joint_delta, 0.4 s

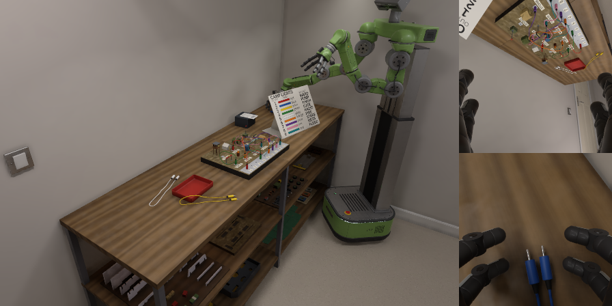R joints 37 31 26 15 64 -71 25, 652 -438 26, 59 32 -74, 48 -88 0, 57, tips 18 -37 137, 18 37 137, -18 37 138, -18 -37 137. L joints -20 -4 87 72 38 -148 -17, 558 121 473, 70 12 -71, -18 98 0, 126, tips 18 74 147, 18 -74 147, -18 -74 146, -18 74 147. Torso joints 816. Base. Camera 1211 1965 921, -8 -88 -47, -100 10 0

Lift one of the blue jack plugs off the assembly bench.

R497504499483500516485487t500509493i500491493m500490493r500510494 L500495496508498504498500t500500499i500500500m500500500r500500500 T503 B500500500
